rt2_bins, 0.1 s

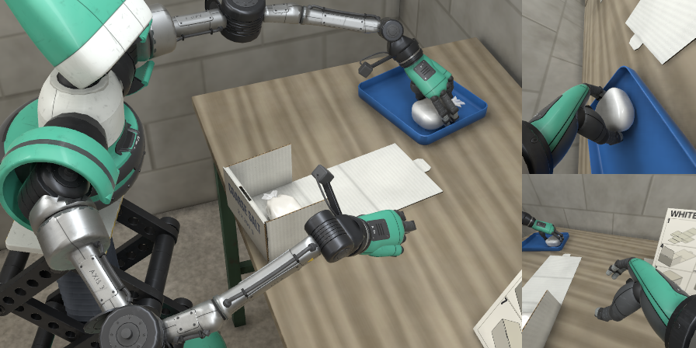R 574 -151 161, -12 56 -82, 95 30 7, 70, tips 15 4 124, 24 89 125, 6 89 125, -10 41 66, -21 39 59. L 723 384 25, 27 23 -93, -64 77 0, 71, tips 15 -7 126, 23 -93 126, 6 -92 126, -10 -40 63, -21 -39 56. Base. Camera 532 -1233 1253, -10 74 -66, 99 9 -5

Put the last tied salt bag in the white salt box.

0 128 128 128 128 128 128 68 128 128 128 128 128 128 128 128 128 128 128 128 128 128 128 128 128 128 128 128 128 115 128 128 128 128 128 128 128 129 127 128 128 128 128 128 128 128 128 128
